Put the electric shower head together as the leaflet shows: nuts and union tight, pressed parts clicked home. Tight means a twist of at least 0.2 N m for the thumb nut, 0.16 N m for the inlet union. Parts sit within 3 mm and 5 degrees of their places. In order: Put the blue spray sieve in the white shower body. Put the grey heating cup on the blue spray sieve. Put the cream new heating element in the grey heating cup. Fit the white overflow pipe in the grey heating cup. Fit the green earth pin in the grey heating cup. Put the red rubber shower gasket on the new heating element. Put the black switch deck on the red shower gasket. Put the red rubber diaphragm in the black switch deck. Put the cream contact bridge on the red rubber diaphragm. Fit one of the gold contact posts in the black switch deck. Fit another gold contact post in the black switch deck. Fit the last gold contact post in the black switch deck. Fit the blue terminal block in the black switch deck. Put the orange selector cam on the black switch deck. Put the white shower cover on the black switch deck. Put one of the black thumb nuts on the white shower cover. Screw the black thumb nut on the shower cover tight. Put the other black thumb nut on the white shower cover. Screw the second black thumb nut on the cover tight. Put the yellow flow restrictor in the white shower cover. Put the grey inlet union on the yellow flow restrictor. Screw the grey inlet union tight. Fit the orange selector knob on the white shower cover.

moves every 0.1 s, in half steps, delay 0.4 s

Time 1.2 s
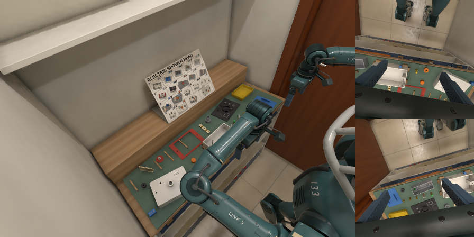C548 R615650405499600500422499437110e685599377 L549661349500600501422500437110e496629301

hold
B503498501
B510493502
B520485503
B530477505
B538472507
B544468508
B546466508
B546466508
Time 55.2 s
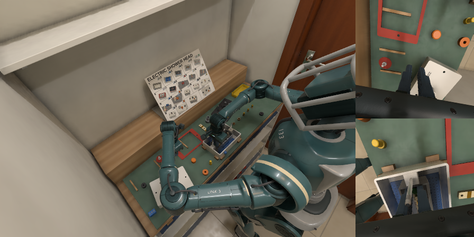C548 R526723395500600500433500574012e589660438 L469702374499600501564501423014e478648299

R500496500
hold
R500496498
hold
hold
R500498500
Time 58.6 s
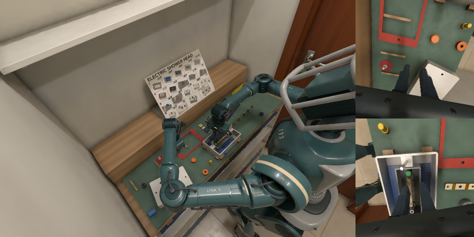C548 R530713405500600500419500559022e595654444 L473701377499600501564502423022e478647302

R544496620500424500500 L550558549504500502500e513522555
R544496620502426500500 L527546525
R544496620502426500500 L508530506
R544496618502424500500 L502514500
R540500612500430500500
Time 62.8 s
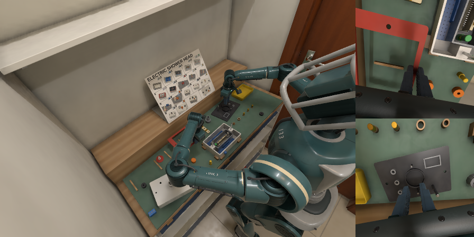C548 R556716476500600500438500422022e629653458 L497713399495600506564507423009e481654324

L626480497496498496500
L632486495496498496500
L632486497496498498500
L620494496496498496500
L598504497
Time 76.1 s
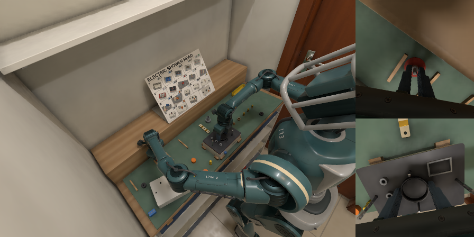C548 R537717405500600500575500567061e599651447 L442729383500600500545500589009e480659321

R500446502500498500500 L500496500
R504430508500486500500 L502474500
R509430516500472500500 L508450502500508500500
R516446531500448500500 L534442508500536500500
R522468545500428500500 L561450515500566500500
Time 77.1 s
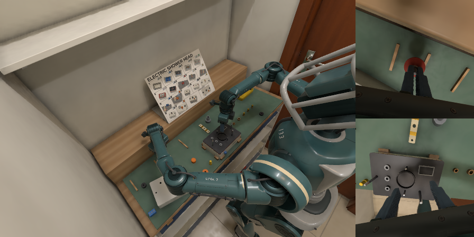C548 R540700413500600500541500591062e605643451 L450717385499600500571501571006e479654317

R527496561500404500500e545496514 L603482525500608500500e501486518
R527496559500404500500e545498512 L603482523500608500500
R527496559500404500500e544496510 L601482523498606498500
R527498561500404500500 L601480525498606498500
R527498561500404500500 L601480525500608500500
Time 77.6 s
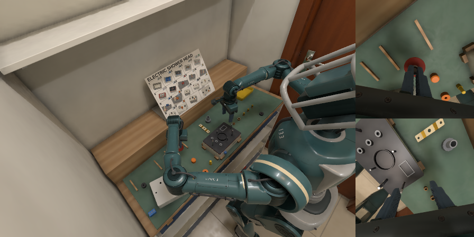C548 R547699429500600500459500591062e617644456 L476712391499600500599501483006e479652316

R527496559500406500500 L601480523500608500500
R527496559500406500500 L601482523500606498500
R527496561500404500500 L601482525500606498500
R527498561500404500500 L601482525500608498500
R525504555500414502500 L597484523500604500500
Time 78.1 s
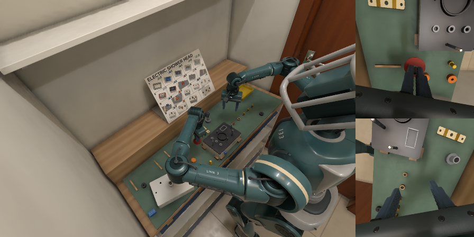C548 R554698444500600500404500528062e628644458 L503707398499600500541501409006e481649325

R520512545502428500500 L591490521500596500500
R513522529502456500500 L571508516500574498500
R505526512500480500500 L548526510500552498500e520508533
R502518502e500500500 L522536505500526500500
R500506500 L506532502
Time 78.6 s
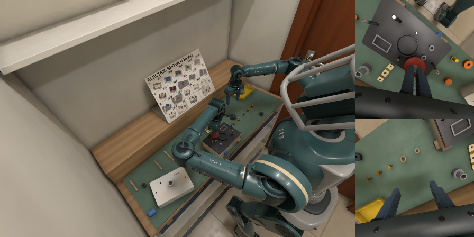C548 R561698460500600500413500450062e637645459 L529703404500600500450500413006e486648340

L500520500
hold
hold
hold
L500502500
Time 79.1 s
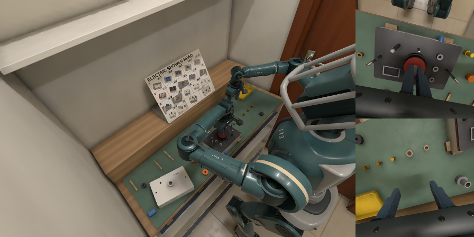C548 R562702462500600500421500438062e639646459 L537709406500600500425500434006e491650347

L500506500
L500512500
L500518500
L500518500
L500514500
L500508502
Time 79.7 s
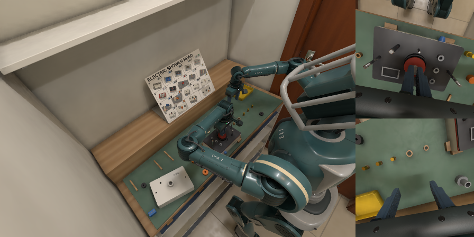C548 R562702462500600500421500439062e639646459 L537710406500600500425500433006e491651347

hold
hold
R500502500500500500466 L500502500500500498515
L500502500500500498510
R500500500
hold
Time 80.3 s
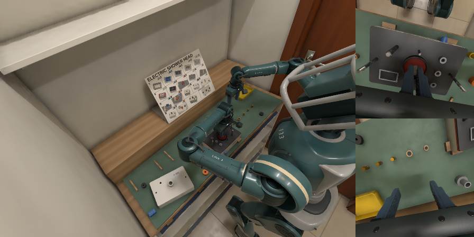C548 R562702462500600500421500439062e638646459 L537714406500600500425500433006e491652348

hold
hold
R496498500 L500494500
R482490491 L500470500
R461486478 L498440498
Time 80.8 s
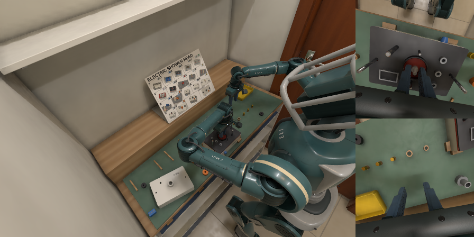C548 R562702462500600500421500439032e639646459 L537714406501600500425501433016e491653347

R430506458 L487426487500496500500
R405536443 L471428472500490500500
R391554436 L448454451500480500500
R389556438 L427482432500470500500
R387556436 L412506413500464500500
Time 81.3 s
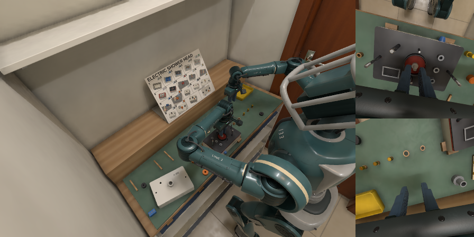C548 R559700460500600500421500439028e635646459 L537708406501600500425501433016e490650347

R389556438 L405518407500460500500
R397556443 L403524403498460500500
R412554451 L401522405498460500500
R444548469 L401522403498460500500
R475538489 L401522403498460500500e509502372
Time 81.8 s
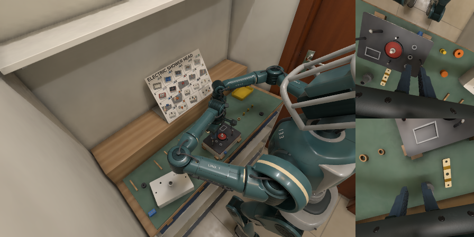C548 R532713444501600499421500439028e607652452 L523698392500600501440501420016e482645328

R496524500 L403522405498460502500e518498379
L401522407500458502500
L401522405500458500500
L401522403500460500500
L401522403498460502500
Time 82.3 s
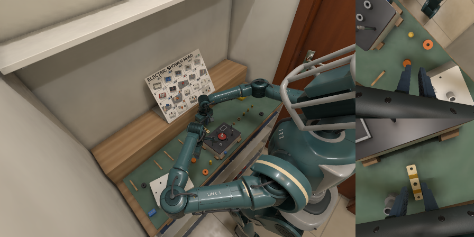C548 R514725433501600499421500439028e588659438 L497704366501600501473501404016e479648293

L399522403498460502500
L401522405498460500500
L401522405500460500500
L401524405500460502500
L407526409500462502500
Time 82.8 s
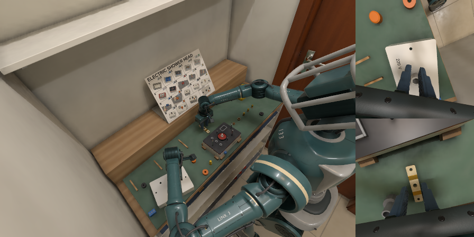C548 R514727433500600499421500439028e589660438 L471710342500600501510501400016e487649268

L424534426500468502500
L445540447498476502500
L471542472
L490536491500496500500
L498522500
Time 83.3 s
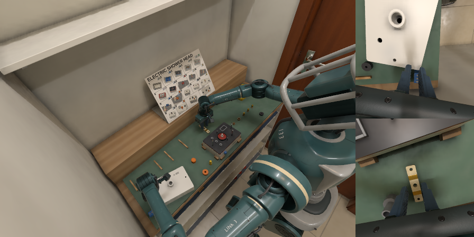C548 R514726433500600499421500439028e589660438 L446716317500600501544501410016e493649259

hold
hold
hold
R498516500
R498528500
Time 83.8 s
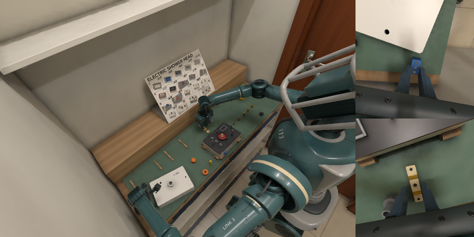C548 R514727433500600499421500439028e589660438 L438725309500600501554500416016e492650261

R500530500
R500520502
hold
hold
hold
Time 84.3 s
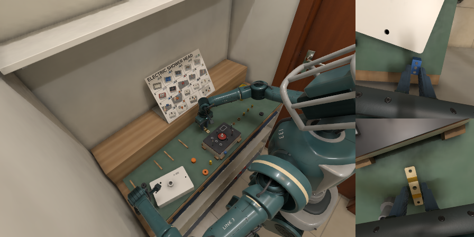C548 R514730433501600499421500439028e588661437 L438725309500600500554501416016e492650261

R500500500500500500472
hold
hold
hold
R500496500
R500470500
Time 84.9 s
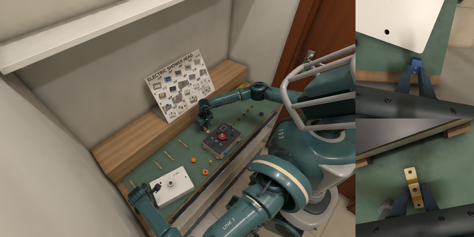C548 R514732433500600499421500439026e588663437 L438725309500600501554501416016e492650261

R500440498
R504414494
R513406485
R530414463500498500500
R547434440500496500500
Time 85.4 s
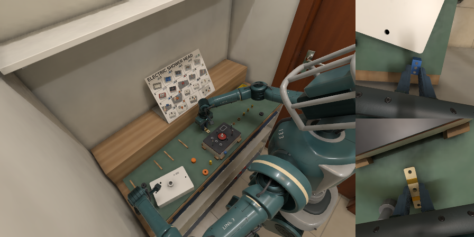C548 R514730433500600499421500439019e588662437 L438725309500600500554501416016e492650261

R566454417498494500500
R579470404498492498500
R579486404498492498500
R566496417500494498500e515490511
R543512446
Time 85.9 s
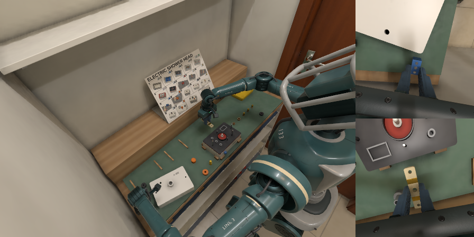C548 R519709426499600500422499438019e594651444 L438725309500600501554501416016e492650261

R519522475
R506520492
R500508498498500500500
R500502500
hold
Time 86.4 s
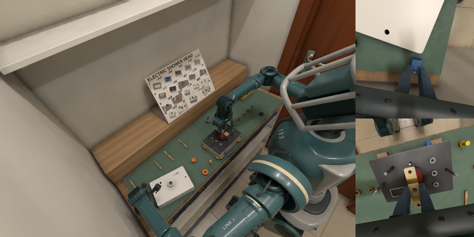C548 R536705406499600501425500433019e600648448 L438725309500600501554501416016e492650261

hold
hold
R500504500 L500500500500500500512
R500508500
R500512500
R500516500
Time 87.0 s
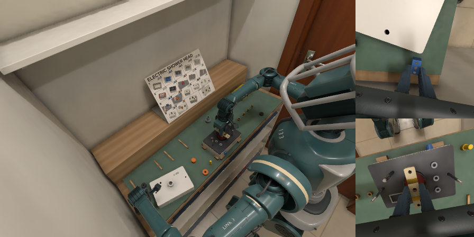C548 R537708405500600500425500433019e600649448 L438725309500600501554501416016e492650261

R500516500
R500512500
R500506500
hold
hold
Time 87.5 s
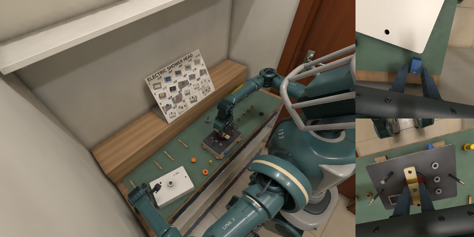C548 R537710405500600500425500433019e600651448 L438725309500600501554501416028e492650261

hold
R500502500
R498504500
R500508500
R500510500
R500508500
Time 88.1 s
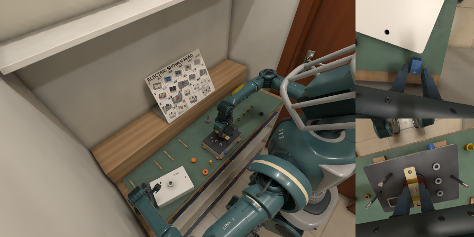C548 R537712405500600500425500433019e600652448 L438725309500600501554501416028e492650261

R500504500
hold
R500502500500498500500
hold
hold
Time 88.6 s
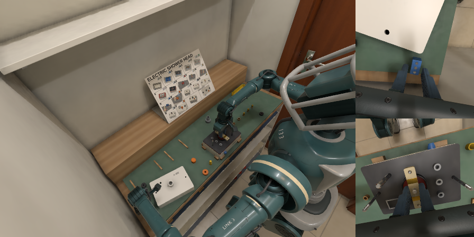C548 R536713405500600500425500433019e600652448 L438725309500600501554501416028e492650261

R500502500500500500514
R500502500500500500509
hold
hold
R500494500
R500468500
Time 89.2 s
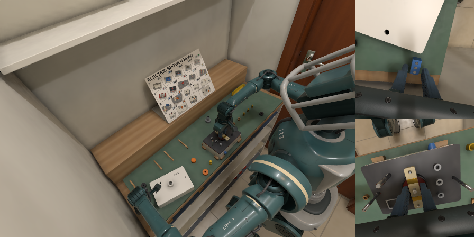C548 R536714405500600500426500433028e600652448 L438725309500600501554501416028e492650261

R504440504500502500500
R517428519500506500500
R536436540500510500500
R561458569500518500500
R577484590500524500500
R591500601500526498500
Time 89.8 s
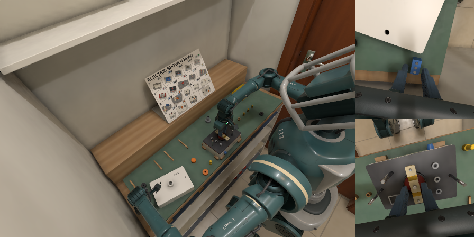C548 R537708405499600500426500433028e600649448 L438725309500600501554501416028e492650261

R593504603500526498500
R595504605500528498500
R593504605500528500500
R589508601500526500500e614502498
R583514596500524498500e599502491
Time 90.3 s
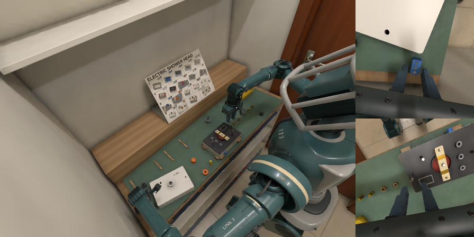C548 R553699424499600500416499446028e622645457 L438725309500600501554501416028e492650261

R568532580502520498500e573508490
R549554555502514498500e547516490
R527578529500508500500
R511590515500504500500
R502582504
